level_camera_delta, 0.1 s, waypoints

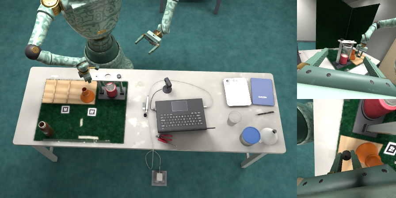R -416 1711 948, 2 100 1, 40 0 -92, 26. L -36 1546 1098, -67 -2 -74, -74 -1 67, 110. Base. Camera 1801, 0 91 42, 100 0 0

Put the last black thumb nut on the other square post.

R478405484498416500474 L500500500501500500500 B500500500
